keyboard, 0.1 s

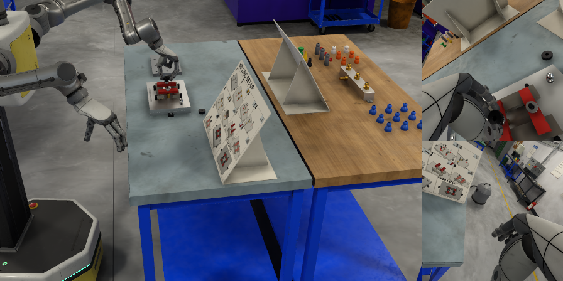R -317 822 1276, 0 100 1, 93 0 -36, 104, tips 9 -10 133, 25 112 135, 6 113 135, -11 113 131. L -191 940 1971, -19 98 -6, -92 -19 -34, 20, tips 16 -33 134, 26 -70 135, 6 -68 134, -11 -45 61. Base. Camera 1035, 0 54 84, 100 0 0

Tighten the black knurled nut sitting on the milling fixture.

L> s1 e12 x14 thumb -1 1 1 index 0 -1 1 ring 0 -2 -1
